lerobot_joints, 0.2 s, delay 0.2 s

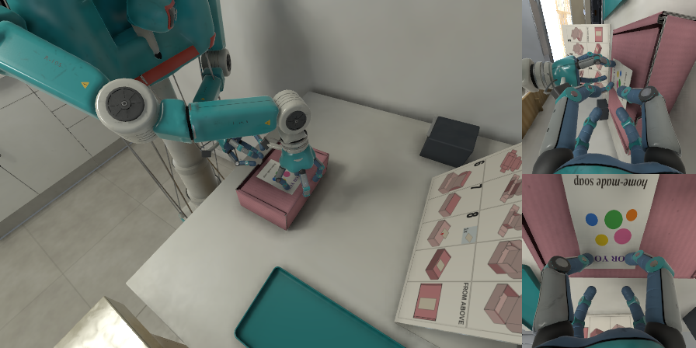R joints 61 0 -58 44 47 -76 4, 523 0 91, 13 1 -99, 67 73 9, 61, tips 0 -37 123, 37 0 123, 0 37 123, -37 0 123. L joints -1 -3 -59 89 -74 -62 128, 384 -1 121, 97 2 -26, -16 -75 -65, 34, tips 0 24 123, 24 0 123, 0 -24 123, -24 0 123. Torso joints 611. Base. Camera 720 -349 605, -45 47 -76, 80 59 -11
{"right_j1.pos": 61.4, "right_j2.pos": -0.3, "right_j3.pos": -57.7, "right_j4.pos": 43.7, "right_j5.pos": 47.2, "right_j6.pos": -76.0, "right_j7.pos": 4.3, "right_grip.pos": 48, "right_thumb_x.pos": 0.0, "right_thumb_y.pos": -37.3, "right_thumb_z.pos": 123.2, "right_index_x.pos": 37.4, "right_index_y.pos": 0.0, "right_index_z.pos": 123.1, "right_middle_x.pos": 0.0, "right_middle_y.pos": 37.0, "right_middle_z.pos": 122.8, "right_ring_x.pos": -37.3, "right_ring_y.pos": 0.0, "right_ring_z.pos": 123.1, "left_j1.pos": -0.8, "left_j2.pos": -2.9, "left_j3.pos": -59.3, "left_j4.pos": 89.2, "left_j5.pos": -74.3, "left_j6.pos": -61.8, "left_j7.pos": 128.3, "left_grip.pos": 27, "left_thumb_x.pos": 0.0, "left_thumb_y.pos": 24.0, "left_thumb_z.pos": 123.1, "left_index_x.pos": 23.5, "left_index_y.pos": 0.0, "left_index_z.pos": 123.4, "left_middle_x.pos": 0.0, "left_middle_y.pos": -23.7, "left_middle_z.pos": 122.8, "left_ring_x.pos": -24.0, "left_ring_y.pos": 0.0, "left_ring_z.pos": 123.0, "t1.pos": 611.3, "forward.pos": 0.0, "left.pos": 0.0, "turn_left.pos": 0.0}

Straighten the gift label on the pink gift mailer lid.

{"right_j1.pos": 60.8, "right_j2.pos": -0.8, "right_j3.pos": -58.3, "right_j4.pos": 42.5, "right_j5.pos": 46.4, "right_j6.pos": -74.4, "right_j7.pos": 4.5, "right_grip.pos": 50, "right_thumb_x.pos": 0.0, "right_thumb_y.pos": -39.3, "right_thumb_z.pos": 124.2, "right_index_x.pos": 42.4, "right_index_y.pos": 0.0, "right_index_z.pos": 125.1, "right_middle_x.pos": 0.0, "right_middle_y.pos": 36.5, "right_middle_z.pos": 122.9, "right_ring_x.pos": -37.5, "right_ring_y.pos": 0.0, "right_ring_z.pos": 123.1, "left_j1.pos": -2.8, "left_j2.pos": 0.6, "left_j3.pos": -58.4, "left_j4.pos": 97.0, "left_j5.pos": -71.8, "left_j6.pos": -61.4, "left_j7.pos": 123.6, "left_grip.pos": 28, "left_thumb_x.pos": 0.0, "left_thumb_y.pos": 23.9, "left_thumb_z.pos": 123.1, "left_index_x.pos": 24.5, "left_index_y.pos": 0.0, "left_index_z.pos": 123.4, "left_middle_x.pos": 0.0, "left_middle_y.pos": -23.6, "left_middle_z.pos": 122.8, "left_ring_x.pos": -24.4, "left_ring_y.pos": 0.0, "left_ring_z.pos": 123.4, "t1.pos": 610.9, "forward.pos": 0.0, "left.pos": 0.0, "turn_left.pos": 0.0}
